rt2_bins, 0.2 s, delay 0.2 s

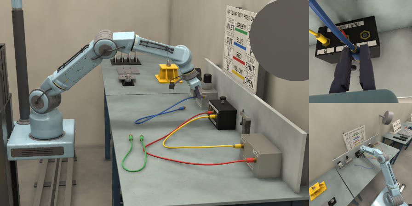R 736 -152 985, 42 -1 -91, 0 100 -1, 13. Base. Camera 248 -1956 1519, 15 94 -30, 99 -16 2

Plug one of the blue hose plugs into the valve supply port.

0 132 132 106 128 131 128 255 128 128 128
